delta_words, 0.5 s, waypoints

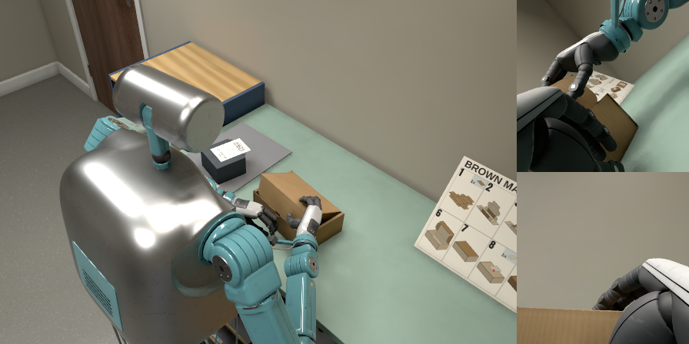R 110 1017 970, -27 44 86, 66 -56 50, 43, tips 18 15 124, 21 69 126, 5 76 127. L 26 1113 964, 59 79 -18, -75 61 24, 12, tips 16 -34 124, 21 -60 125, 4 -60 125. Base. Camera 1146, 0 67 74, 100 0 0

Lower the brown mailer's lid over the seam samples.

R left 3 down 19 near 3 cw 2 tipright 5 close 11t497502501i500497499m500492498 L right 0 open 1i500500501m500499501 B500500500
